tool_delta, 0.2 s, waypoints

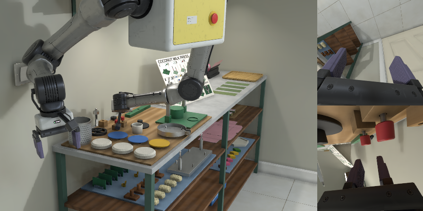R -166 565 1893, -5 42 91, -100 0 -6, 30. L -276 440 1076, 7 100 6, -86 9 -50, 94. Base. Camera 668, 0 28 96, 100 -2 0

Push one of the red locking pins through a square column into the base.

R504500502 L500500500 B500500500
